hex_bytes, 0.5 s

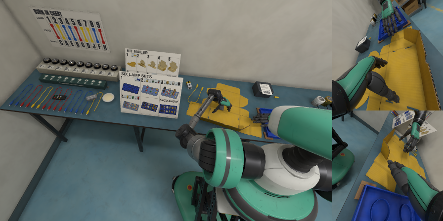R 746 906 520, 0 100 0, -94 0 34, 30, tips 55 104 74, 27 143 97, 5 153 102, -18 145 97, -40 123 85. L 442 886 633, 4 100 0, -99 4 -17, 96, tips 15 12 123, 21 -106 124, 4 -105 126, -13 -107 122, -28 -104 102. Base. Camera 1746, 4 82 58, 100 -5 0

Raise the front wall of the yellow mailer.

6DE7C7866803808765B0880080080080080080080080080080080080080080080092B8A36998B97BF435000800800800800800800800800800800800800800800800800800800
